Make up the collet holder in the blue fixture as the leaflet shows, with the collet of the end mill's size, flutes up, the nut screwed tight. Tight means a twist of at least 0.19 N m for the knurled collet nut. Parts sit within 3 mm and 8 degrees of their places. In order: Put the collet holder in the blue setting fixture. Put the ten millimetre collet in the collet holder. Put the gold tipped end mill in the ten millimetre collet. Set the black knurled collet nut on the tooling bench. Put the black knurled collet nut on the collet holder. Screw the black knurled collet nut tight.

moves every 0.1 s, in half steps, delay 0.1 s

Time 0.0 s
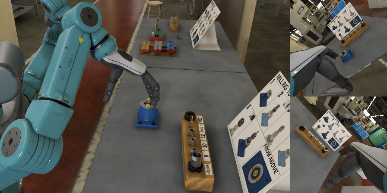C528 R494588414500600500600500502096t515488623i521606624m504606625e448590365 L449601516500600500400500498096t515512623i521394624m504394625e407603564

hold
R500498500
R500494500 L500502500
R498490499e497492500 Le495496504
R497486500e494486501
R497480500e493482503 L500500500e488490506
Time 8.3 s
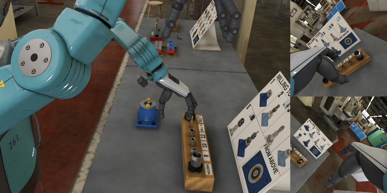C528 R527538389500600500600500502096t515488623i521606624m504606625e466544357 L528620447500600500400500498069t515494625i521410626m504410625e465568510

L521518481t500502500i500501500m500501500
L527524473t500498500m500502500
L534528466t500492500i500506500m500503500e522512459
L540530462t500499500i500502500e522510452
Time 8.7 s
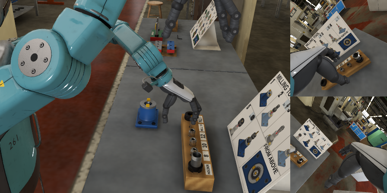C528 R527538389500600500600500502096t515488623i521606624m504606625e466544357 L533624443499600501400499498069t515494625i521410626m504411625e469570503

L542534461i500499500m500501500
L541536463t500497500i500502500m500503500
L537534465t500501500i500500499m500502500
L533526467t500499500i500503500m500503500
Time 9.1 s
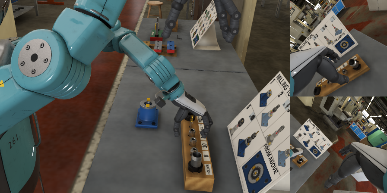C528 R527538389500600500600500502096t515488623i521606624m504606625e467544357 L540630435499600501400499498064t515492625i521412626m504414625e473573494

L525520476t500499499i500503500
L516512484t500495499i500504500m500502499
L507506493t500501500i500501500m500501500
Lt500497500i500503500m500501500
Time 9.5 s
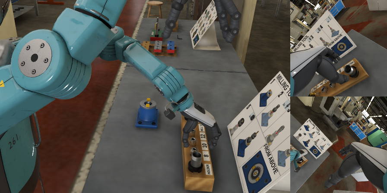C528 R527538389500600500600500502096t515488623i521606624m504606625e467544357 L546635430499600500400499498057t515488624i521416626m504417625e475577486

Lt500501500i500501500m500499500
hold
Lt500500499m500501500
L500508500t500499500i500501500
L498516499t500498500i500502500m500502500
L496528495t500497500
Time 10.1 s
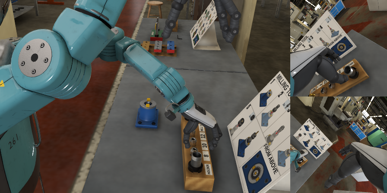C528 R527538389500600500600500502096t515488623i521606624m504606625e467544357 L546636430500600500400500498056t515488624i521417626m504418625e475577486

L495536494t500492500i500505500m500502500
L495542494t500499500i500501500m500501500
L496540495t500493500i500505500m500503500
L498532496t500501500i500501500m500502500
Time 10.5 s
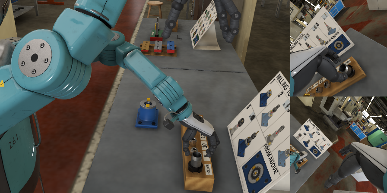C528 R527538389500600500600500502096t515488623i521606624m504606625e467544357 L545643429500600500400500498048t515483624i521421626m504419625e476581485

L498520496t500497500i500503500m500501500e501504496
L498512499t500503500i500499500m500501500
Lt500502500
L500500500m500501500
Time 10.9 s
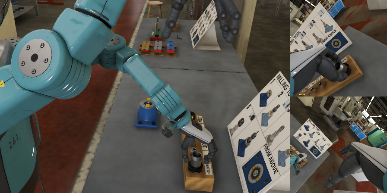C528 R527538389500600500600500502096t515488623i521606624m504606625e467544357 L545648428500600500400500498045t515482624i521423626m504421625e476583484

hold
Lt500498500i500503500m500503500
L499500502t500497500m500501500
Lt501490499i500506499m500503500
L499500502t500498500i500502500m500501500
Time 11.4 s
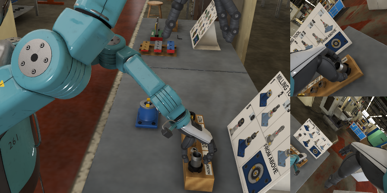C528 R527538389500600500600500502096t515488623i521606624m504606625e467544357 L544648428500600500400500498043t515482624i521425626m504423625e476583485

Lt500501500i500499500m500501500
Lt499498500i500504500m500505500
hold
Lt500496500i500505500m500505500
Lt500496500i500504500m500505500
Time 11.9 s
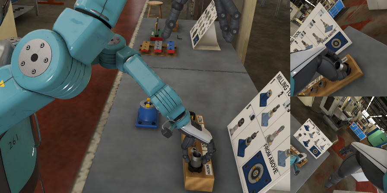C528 R527538389500600500600500502096t515488623i521606624m504606625e467544357 L544648428500600500400500498032t515477624i521430625m504429625e476583485

Li501500500m500505500
Lt500497500i500499500m500505500
Lt500501500m500505500
Lt500496499i500504499m500501499
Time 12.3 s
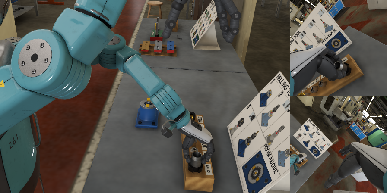C528 R527538389500600500600500502096t515488623i521606624m504606625e467544357 L544648428500600500400500498028t515475624i521430625m504434626e476583485

Lt501485496i500511497m500504498
Lt502476492i499517495m500507496
Lt502478493i499515496m500507497
Lt502481495i499513497
Lt502481494
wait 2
L500496500
L500490500
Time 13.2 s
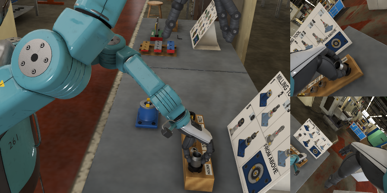C528 R527538389500600500600500502096t515488623i521606624m504606625e467544357 L544648428500600500400500498024t515472624i521433625m504434625e476583485

L500484500
L501478498t503478493i499516495m501507498
L501472498t503475491i499518494m501508497
L501464498t503472489i499520493m501510496
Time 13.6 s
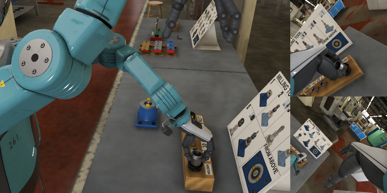C528 R527538389500600500600500502096t515488623i521606624m504606625e467544357 L544645428500600500400500498023t515472624i521433625m504434625e476582485

L500462500
L499462502
L500460500t503473490
L500458500
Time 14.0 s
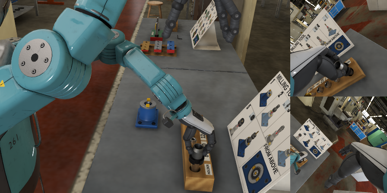C528 R527538389500600500600500502096t515488623i521606624m504606625e467544357 L544637428500600500400500498023t515471624i520433625m504434625e475578486

L500460500
L499462502e497476500
L499464502e497478500
L500466500e497478498
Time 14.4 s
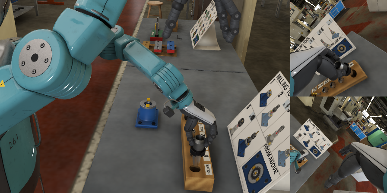C528 R527538389500600500600500502096t515488623i521606624m504606625e467544357 L544630428500600500400500498023t515472624i520433625m504434625e475574486

L498472499
L500476500
L500484500
L500488500
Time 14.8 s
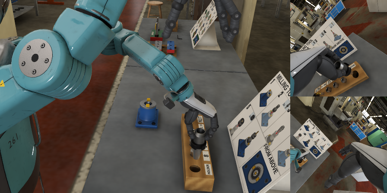C528 R527538389500600500600500502096t515488623i521606624m504606625e467544357 L544625428500600500400500498023t515472624i520433625m504435625e474572486

hold
hold
L500496500
hold
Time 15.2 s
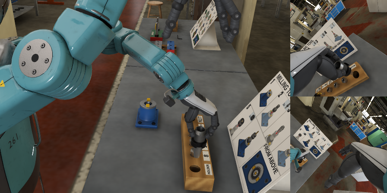C528 R527538389500600500600500502096t515488623i521606624m504606625e467544357 L544624428500600500400500498023t515472624i520433625m504435625e474571486

hold
L497498505
L495498511
L492496521
L489496529
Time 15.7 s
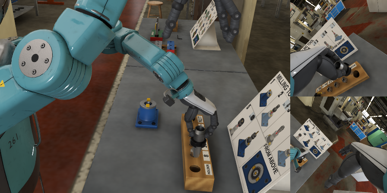C528 R527538389500600500600500502096t515488623i521606624m504606625e467544357 L544624430500600500400500498023t515472624i520433625m504435625e474571488

L485496538
L480498545
L477498553
L474498557
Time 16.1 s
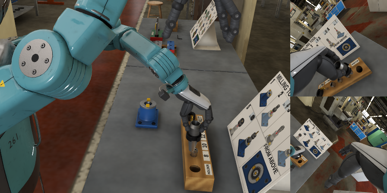C528 R527538389500600500600500502096t515488623i521606624m504606625e467544357 L540624438500600500400500498023t515472624i520433625m504435625e471571498

L472496563e473494562
L471494568e467490563
L469496574e462498566
L467494577e457500567
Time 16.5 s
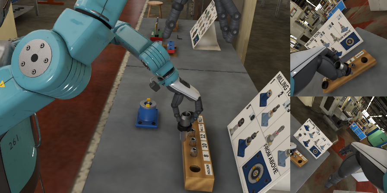C528 R527538389500600500600500502096t515488623i521606624m504606625e467544357 L535624450500600500400500498023t515472624i520433625m504435625e466570509

L466498582e452504567
L468496583e450506563
L467498584e443504562
L465498583
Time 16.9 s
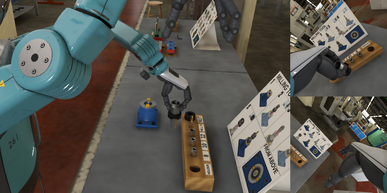C528 R527538389500600500600500502096t515488623i521606624m504606625e467544357 L529623467500600500400500498023t515472624i520433625m504435625e456571523

L468498583
L468500583
L468500583
L467500580t502473490i500520493m500509497
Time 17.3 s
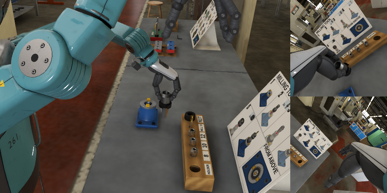C528 R527538389500600500600500502096t515488623i521606624m504606625e467544357 L522624485500600500400500498023t515472624i520433625m504435625e443573535

L468500576
L472500571
L475498566
L477498560
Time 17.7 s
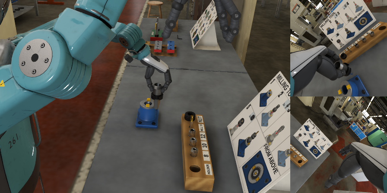C528 R527538389500600500600500502096t515488623i521606624m504606625e467544357 L515624502500600500400500498023t515471624i522433625m504434625e430577543

L477498553
L481500548
L484498540
L487496532
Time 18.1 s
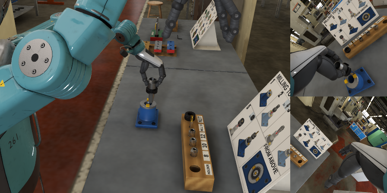C528 R527538389500600500600500502096t515488623i521606624m504606625e467544357 L510625515500600500400500498023t514471624i522433625m504434625e420580547

L490496520
L493498513
hold
Lt504473490
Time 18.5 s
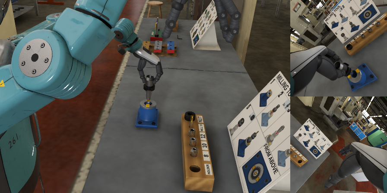C528 R527538389500600500600500502096t515488623i521606624m504606625e467544357 L509625519500600500400500498023t514471624i522433625m504434625e417581547

hold
hold
L498502499
L498508499
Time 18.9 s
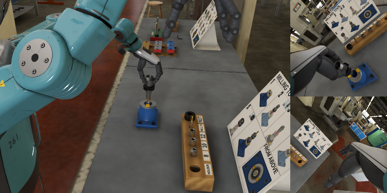C528 R527538389500600500600500502096t515488623i521606624m504606625e467544357 L509625519500600500400500498023t515471624i522433625m504434625e417581547

L497514500500500497500
L497514500
L494514501500500497500
L497512500
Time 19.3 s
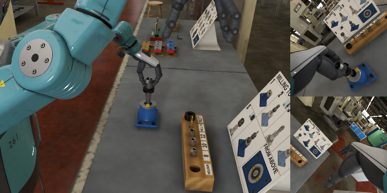C528 R527538389500600500600500502096t515488623i521606624m504606625e467544357 L508628519501600500400501498023t515471624i522433625m504434625e416581547

L498514499
L498514499
L500514500
L500514500
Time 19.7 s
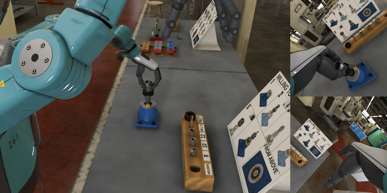C528 R527538389500600500600500502096t515488623i521606624m504606625e467544357 L508631519502600500400502498023t515471624i522433625m504434625e415582548

L500514500
L500514500
L500514500
L500514500
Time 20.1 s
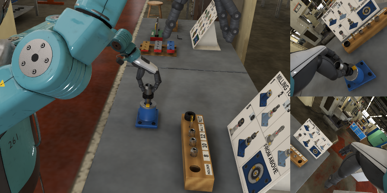C528 R527538389500600500600500502096t515488623i521606624m504606625e467544357 L508635519502600500400502498023t515471624i522433625m504434625e416583548

L500516500
L500514500
L500508500
hold
